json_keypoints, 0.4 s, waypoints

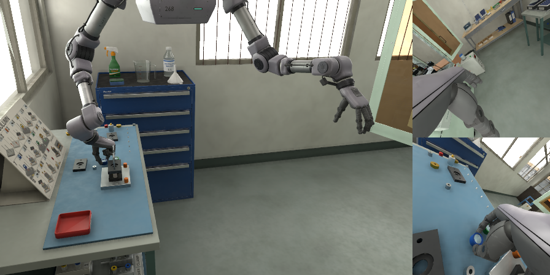R 13 -350 27, -2 2 -100, -42 91 2, 12, tips 14 27 124, 22 64 125, 5 44 69, -11 40 61, -27 37 55. L 592 425 269, 0 0 -100, -100 0 0, 96, tips 15 12 123, 26 -105 124, 5 -106 125, -16 -106 122, -40 -102 103. Base. Camera 1296 -595 703, -79 46 -41, 49 87 3
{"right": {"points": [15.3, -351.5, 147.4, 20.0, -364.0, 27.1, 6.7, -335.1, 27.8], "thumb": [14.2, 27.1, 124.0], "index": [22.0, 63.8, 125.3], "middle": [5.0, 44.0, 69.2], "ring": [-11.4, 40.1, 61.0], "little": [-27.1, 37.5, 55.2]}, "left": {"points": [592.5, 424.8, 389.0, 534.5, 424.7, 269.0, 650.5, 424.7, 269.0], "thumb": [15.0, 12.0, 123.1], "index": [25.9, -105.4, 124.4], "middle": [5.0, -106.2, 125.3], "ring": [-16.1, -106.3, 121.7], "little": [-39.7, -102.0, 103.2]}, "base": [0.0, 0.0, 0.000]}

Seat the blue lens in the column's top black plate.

{"right": {"points": [19.0, -351.5, 171.0, 21.3, -358.7, 50.8, 12.9, -340.5, 51.2], "thumb": [16.6, 40.2, 120.5], "index": [21.0, 49.8, 121.3], "middle": [5.0, 44.0, 65.8], "ring": [-11.4, 40.7, 57.4], "little": [-27.1, 38.0, 52.9]}, "base": [-0.5, 0.1, 0.000]}
